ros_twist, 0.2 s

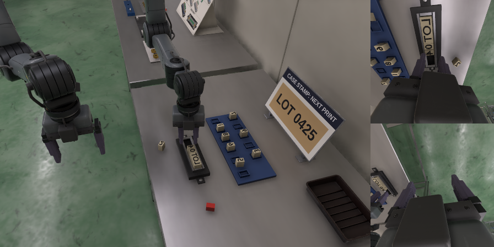R 489 -36 207, 0 0 -100, 0 -100 0, 94. L 387 268 72, 1 0 -100, -26 -97 0, 34. Base. Camera 1000 94 712, -72 19 -67, 26 97 0

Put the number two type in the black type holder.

right_twist: {linear: {x: 0.000, y: 0.000, z: 0.000}, angular: {x: 0.00, y: 0.00, z: 0.00}}
right_gripper: {position: 0.094}
left_twist: {linear: {x: -0.016, y: -0.027, z: 0.020}, angular: {x: 0.00, y: 0.00, z: -0.73}}
left_gripper: {position: 0.039}
cmd_vel: {linear: {x: 0.000, y: 0.000}, angular: {z: 0.00}}
